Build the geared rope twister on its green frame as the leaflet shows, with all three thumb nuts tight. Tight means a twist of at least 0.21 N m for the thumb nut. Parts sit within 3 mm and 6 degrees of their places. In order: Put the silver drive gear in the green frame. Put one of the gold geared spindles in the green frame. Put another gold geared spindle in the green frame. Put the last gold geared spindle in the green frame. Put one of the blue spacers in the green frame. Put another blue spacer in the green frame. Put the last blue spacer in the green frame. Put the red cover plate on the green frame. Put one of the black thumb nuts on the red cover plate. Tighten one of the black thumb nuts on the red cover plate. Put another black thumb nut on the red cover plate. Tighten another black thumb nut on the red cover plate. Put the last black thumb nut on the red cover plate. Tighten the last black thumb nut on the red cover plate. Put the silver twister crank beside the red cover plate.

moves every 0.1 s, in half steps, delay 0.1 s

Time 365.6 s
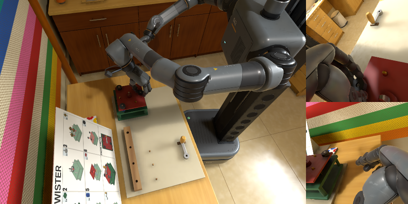C557 R487677432514561422401504486096t517487622i529606623m506607625r482607621e573639528 L488678383499600502407499537019t517472623i525435625m506438625r486457556e528608337

Lt500498500i500502500m500501500
Lt500501500i500499500m500500499
Li500499500m500499500
Lt500502500i500498500m500498500
Lt500502500i500498500m500498500
Lt500505500i500496500m500493500r500501502
Lt500503500m500492500r500501505
Li500498500r500503506
Lm500498500r500502506
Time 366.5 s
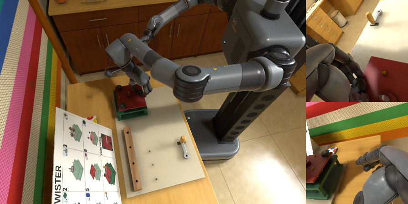C557 R487677432514561422401504486096t517487622i529606623m506607625r482607621e573639528 L488678383499600501407499537031t516477624i526429625m506429625r487459559e528608337

Lm500501500r500501505
Lr500500504
L500500500500494500500
L500500500500456500500
L500500500500416500500e510500470
